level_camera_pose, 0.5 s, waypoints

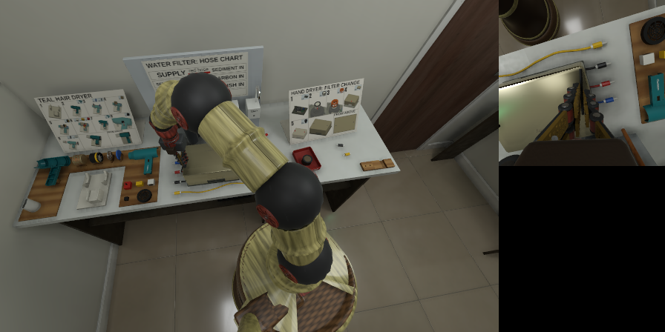R -302 836 522, 0 100 0, -100 0 7, 4. Head -32 59. Camera 993, 0 86 51, 100 0 0
R425709380500600500400500507004 E500500

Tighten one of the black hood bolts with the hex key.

R419709383500600500421500561000
